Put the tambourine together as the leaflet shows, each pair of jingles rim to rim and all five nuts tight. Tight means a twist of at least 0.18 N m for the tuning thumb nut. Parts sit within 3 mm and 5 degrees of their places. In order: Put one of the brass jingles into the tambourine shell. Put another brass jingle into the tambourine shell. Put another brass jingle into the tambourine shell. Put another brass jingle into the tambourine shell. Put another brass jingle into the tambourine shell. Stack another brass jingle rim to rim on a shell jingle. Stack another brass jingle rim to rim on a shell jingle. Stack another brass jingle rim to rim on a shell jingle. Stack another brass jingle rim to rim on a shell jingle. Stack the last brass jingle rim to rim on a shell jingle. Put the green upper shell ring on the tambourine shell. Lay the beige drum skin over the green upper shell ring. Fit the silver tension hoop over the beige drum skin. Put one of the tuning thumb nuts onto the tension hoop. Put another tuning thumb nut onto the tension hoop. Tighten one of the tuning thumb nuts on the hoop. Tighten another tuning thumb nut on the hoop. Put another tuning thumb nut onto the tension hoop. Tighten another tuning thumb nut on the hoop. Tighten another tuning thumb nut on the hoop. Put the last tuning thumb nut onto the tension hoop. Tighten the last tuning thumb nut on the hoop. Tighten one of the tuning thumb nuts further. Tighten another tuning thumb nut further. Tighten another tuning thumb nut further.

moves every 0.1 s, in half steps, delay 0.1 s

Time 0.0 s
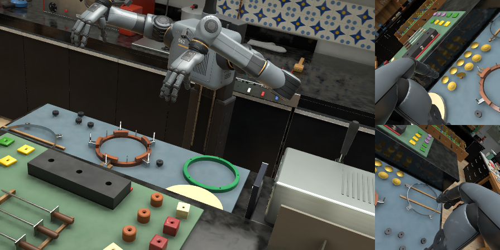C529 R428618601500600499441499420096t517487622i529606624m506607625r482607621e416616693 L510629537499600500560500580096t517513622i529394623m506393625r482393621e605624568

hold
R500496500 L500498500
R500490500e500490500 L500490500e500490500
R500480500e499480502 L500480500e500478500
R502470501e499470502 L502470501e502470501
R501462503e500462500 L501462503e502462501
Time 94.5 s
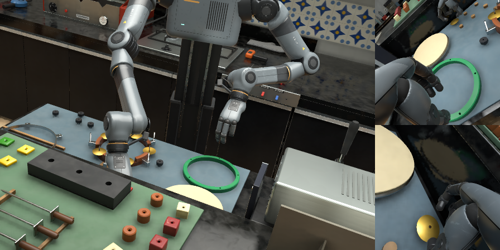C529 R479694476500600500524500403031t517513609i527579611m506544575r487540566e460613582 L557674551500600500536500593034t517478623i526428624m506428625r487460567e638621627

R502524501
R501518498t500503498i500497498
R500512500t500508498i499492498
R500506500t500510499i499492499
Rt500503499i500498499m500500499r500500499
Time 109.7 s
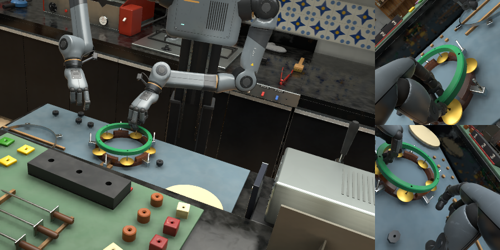C529 R424672574500600500540500409035t517511613i527582614m506544575r487540567e404560656 L477685572496599489545511589008t517466623i525441625m506443624r486457556e578643618

L502504501
L500506500
L500508500
L500508500
L500508500
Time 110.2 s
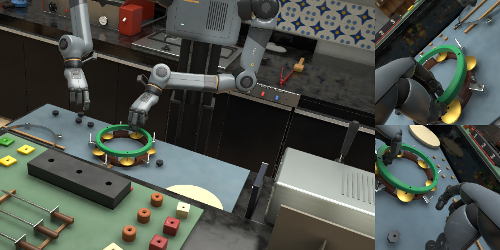C529 R424672574500600500540500409035t517511613i527582614m506544575r487540567e404560656 L477688572496599489545511589008t517466623i525441625m506443624r486457556e578643618

L500508500
L502508501
L502508501
L500506500
L500502500
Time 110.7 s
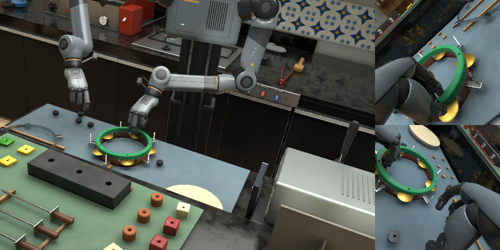C529 R424672574500600500540500409035t517511613i527582614m506544575r487540567e404560656 L477690572496599489545511589008t517466623i525441625m506443624r486457556e579643618

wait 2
Rt500499500i500501501
Rt500496505i500507507m500501511
Rt500487509i501515510m500511531
Rt500482508i502520507m500539545
Rt500483504i501515502m500559535
Rm500544516
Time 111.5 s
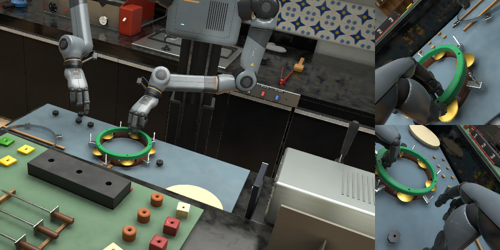C529 R424672574500600500540500409062t517498622i528599624m506556609r487540567e404560656 L477690572496599489545511589008t517466623i525441625m506443624r486457556e579643618

Rm500524501
Rt500498500m500511500
Rm500507500
Rm500504500
R504500495500502500500t500506502i499495501m500492500 Lt501487496i499509497m500509496
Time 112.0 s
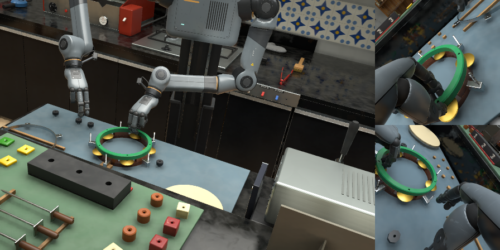C529 R424672574500600500540500409096t517487622i529606624m506606625r487540567e404560656 L477690572496599489545511589008t517466623i525441625m506443624r486457556e579643618

R514500484500504500500t500512502i499489501m500488500 Lt500499500i500501500m500501500
R525502474500508500500t500514502i499489501m500488500 Lt500501500i500499500m500499500
R533502466500512500500t500511500i499488500m500488500 Lt500501500i500499500m500499500
R540502459500514500500t500509499i499489500m500488500 L500496500t500501499i500498499m500498499
R544502452500516500500t500509500i499491500m500495500 L500488500t500502500i500497500m500497500
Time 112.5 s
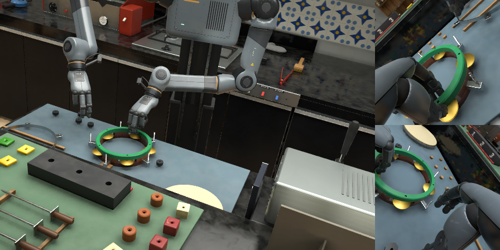C529 R430673568500600500533500406070t517503624i527590625m506590625r487540567e404571658 L477690572496599489545512589013t517469623i525439625m506441625r486457556e579643618

R548502447500516500500t500504500i500496500m500495500 L500474500t500505500i501494500m500494500r500501501
R551502446499516502500t500502500i500500499m500498500 L502460501t500510500i501490500m500489500r500501505
R551502446499518502500t500504500i500499500m500496500r500500498 L511452485t500514501i501486500m500485500r500501505
R551502446498518499500t500499500i500499500m500499500r500500501 L529452460501500498500t500516501i501484500m500483500r500501505
R551502446498518499500t500503500i500497501m500498500r500500499 L546464437502498496500t500511500m500488500r500501505e524496471
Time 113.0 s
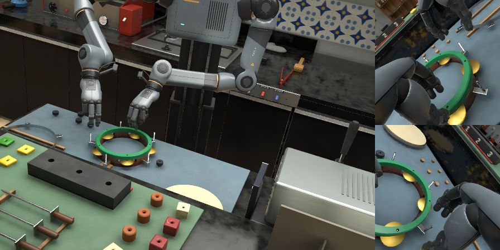C529 R441674555499600501519501402057t517510624i527584624m506583625r487540566e407592656 L478681571496599489545512589034t517479623i526428625m506429625r487458560e579643618

R551502444499518502500t500500499i500499500m500501500r500500501 L555484422502498496500r500501504
R551502444499518502500 L559496412500496496500r500501504
R551502446500516500500t500499500m500501500 L561500413500496496500e536490459
R550502448500516500500 L560498415500498496500e539486452
R551502446499518502500 L560498415500496496500e533486460
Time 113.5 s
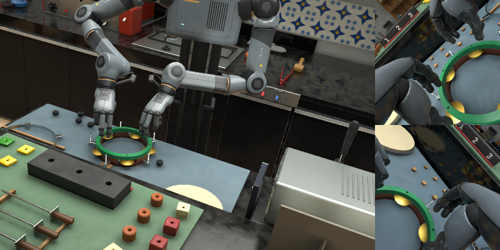C529 R455674540500600500502500400055t517511623i527582625m506583625r487540567e416613645 L493677550500599490543509590056t517489623i527417625m506417625r487460567e587641610

R551502446497518501500 L562498416500496496500
R550502448498518499500 L563500414500496496500
R550502448500518500500 L561500413500496496500
R551502446499518502500 L560498415
R551504446499516502500 L560498415500498496500
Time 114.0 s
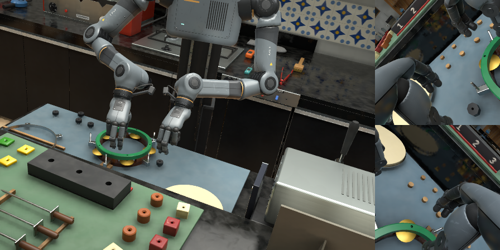C529 R469675525500600500484500401056t517510624i527583625m506583625r487540567e429626629 L510677526504599490541507591056t517489623i527417625m506417625r487460567e595637600

R550502448500516500500e549514439 L560500415500496496500
R548502447498518499500e549510439 L561500413500496496500
R548502447497518501500 L561498413500496496500
R548502447499518502500 L560498415499496497500e514472460
R551502446500518500500 L562498416499496497500
